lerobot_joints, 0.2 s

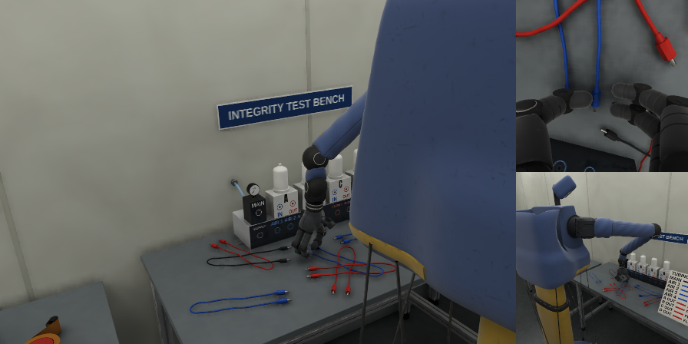R joints 82 33 -125 104 -48 -21 54, 669 -167 19, 13 3 -99, -22 98 0, 24, tips 0 -24 158, 15 22 160, -15 22 160. Torso joints 934. Base. Camera -361 719 799, 79 -52 -32, -57 -82 -6
{"j1.pos": 82.4, "j2.pos": 32.8, "j3.pos": -125.3, "j4.pos": 103.9, "j5.pos": -47.9, "j6.pos": -21.4, "j7.pos": 54.0, "grip.pos": 16, "thumb_x.pos": 0.0, "thumb_y.pos": -24.3, "thumb_z.pos": 158.2, "index_x.pos": 15.2, "index_y.pos": 22.1, "index_z.pos": 159.8, "middle_x.pos": -15.2, "middle_y.pos": 22.1, "middle_z.pos": 159.8, "t1.pos": 934.4, "forward.pos": 0.0, "left.pos": 0.0, "turn_left.pos": 0.0}

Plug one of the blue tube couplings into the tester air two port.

{"j1.pos": 81.5, "j2.pos": 32.0, "j3.pos": -125.1, "j4.pos": 103.5, "j5.pos": -47.6, "j6.pos": -22.3, "j7.pos": 54.3, "grip.pos": 16, "thumb_x.pos": 0.0, "thumb_y.pos": -24.4, "thumb_z.pos": 158.1, "index_x.pos": 15.2, "index_y.pos": 22.4, "index_z.pos": 159.9, "middle_x.pos": -15.2, "middle_y.pos": 22.4, "middle_z.pos": 159.9, "t1.pos": 934.2, "forward.pos": 0.0, "left.pos": 0.0, "turn_left.pos": 0.0}
